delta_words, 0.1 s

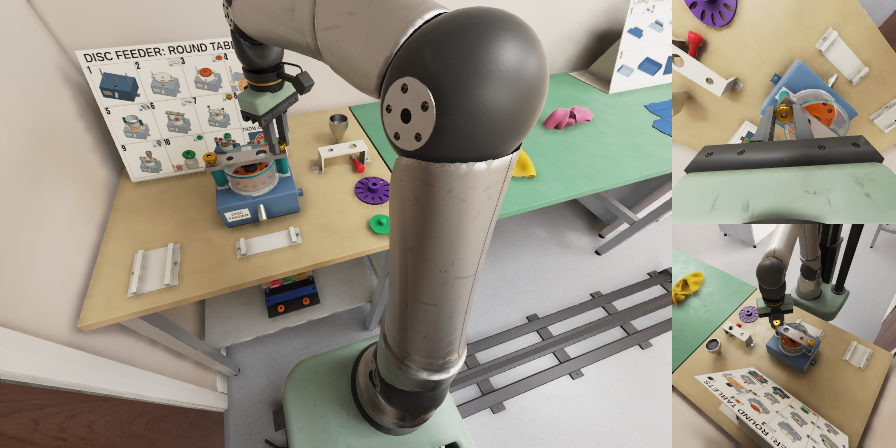R -121 329 475, 0 100 0, -50 0 -87, 24. Base. Camera 485, 0 79 62, 100 0 0

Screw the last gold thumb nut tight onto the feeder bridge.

R right 0 tipaway 0 open 15 B500500500
